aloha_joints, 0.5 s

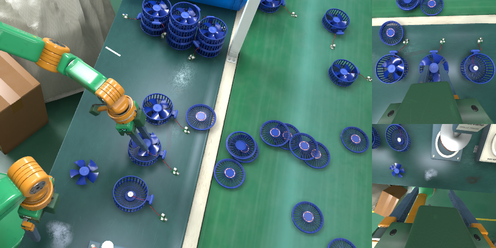R joints 103 39 -85 95 -79 102 -123, 378 -150 211, 0 0 -100, 0 -100 0, 80. L joints 52 19 -39 74 29 -85 33, 528 159 73, 44 2 -90, 7 -100 2, 25. Torso joints 755. Camera 597 -404 1198, 2 50 -87, 96 22 15
[0.899, 0.336, -0.685, 1.288, 0.510, -1.477, 0.581, 0.31, 1.793, 0.682, -1.487, 1.649, -1.379, 1.778, -2.147, 1.00, 0.755]

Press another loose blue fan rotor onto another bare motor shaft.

[0.853, 0.332, -0.695, 1.252, 0.488, -1.402, 0.578, 0.00, 1.793, 0.682, -1.487, 1.649, -1.380, 1.778, -2.147, 1.00, 0.755]
